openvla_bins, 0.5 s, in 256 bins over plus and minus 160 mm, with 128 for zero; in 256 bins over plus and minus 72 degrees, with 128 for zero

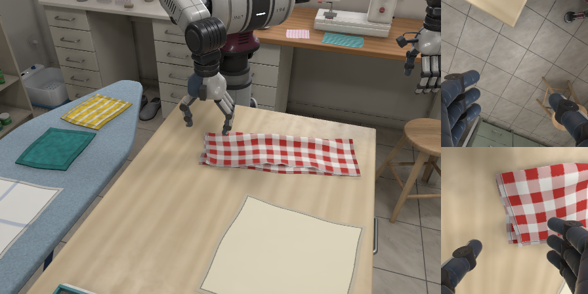R -33 -62 1002, 0 79 61, 99 9 -12, 79, tips 0 -49 145, 23 47 147, 0 47 147, -23 48 147. L 547 -188 1071, 0 79 61, -10 -61 79, 83, tips 0 51 145, 23 -50 147, 0 -50 146, -23 -50 146. Camera 660, 0 -79 -61

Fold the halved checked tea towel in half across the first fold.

144 162 140 127 128 122 114 128 132 127 128 124 127 128 124 127 128 124 127 128 128 128 128 128 128 168 128 128 128 128 128 128 128 128 128 128 128 128
